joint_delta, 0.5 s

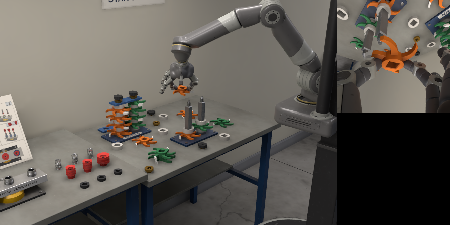R joints -62 34 -26 88 -41 74 -6, 586 299 283, 34 -42 -84, 81 59 4, 41, tips 0 -35 175, 30 95 176, 0 29 178, -30 95 176. Torso joints 784. Base. Camera -705 1824 903, 63 -70 -35, -74 -67 1

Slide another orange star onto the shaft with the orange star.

R507553476461523607584485t500508498i500500499m500488497r500500500 B500500500
